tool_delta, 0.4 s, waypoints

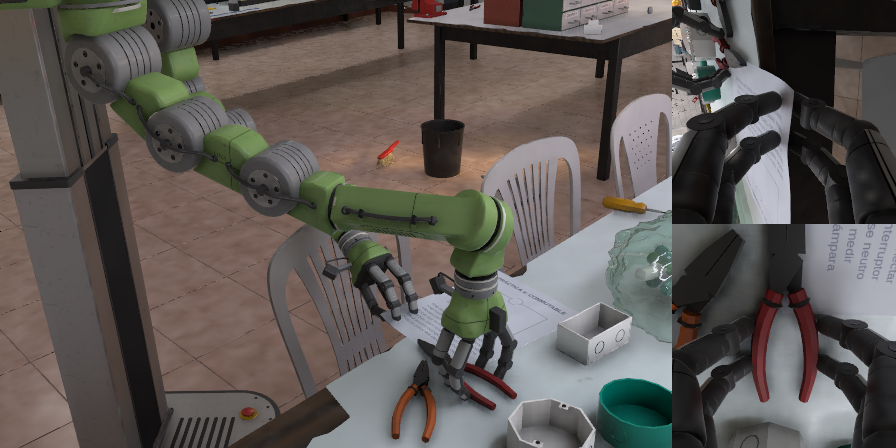R 168 662 878, 0 100 0, 82 0 58, 48, tips 18 -30 147, 18 34 146, -18 35 146, -18 -35 146. L 78 673 1080, 46 49 -74, -26 87 42, 1, tips 18 8 147, 18 -10 147, -18 -10 147, -18 6 147. Camera 1447, -2 42 91, 100 6 0

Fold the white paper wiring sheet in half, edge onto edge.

R501499503500501500495t500500500i500495500m500499500r500500500 L499498499500500500499t500494500i500508500m500508500r500494499
